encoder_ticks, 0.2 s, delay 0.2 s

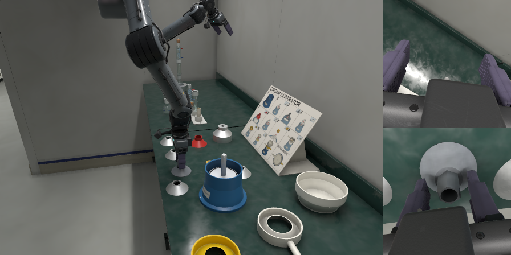R joints 1 54 -67 91 -25 -37 91, 171 -327 45, 0 0 -100, 0 -100 0, 52. L joints 16 22 -13 116 24 -94 14, 574 334 501, 61 25 -75, 40 -92 2, 94. Torso joints 769. Base. Camera 18 -1290 642, 19 89 -41, 98 -21 -2
2065,2667,1282,3084,1764,1633,3089,52,2233,2302,1905,3369,2324,984,2213,94,769,0,0,2048

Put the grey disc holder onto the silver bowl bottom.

2065,2670,1283,3082,1763,1636,3088,44,2233,2302,1905,3369,2324,984,2213,94,769,0,0,2048
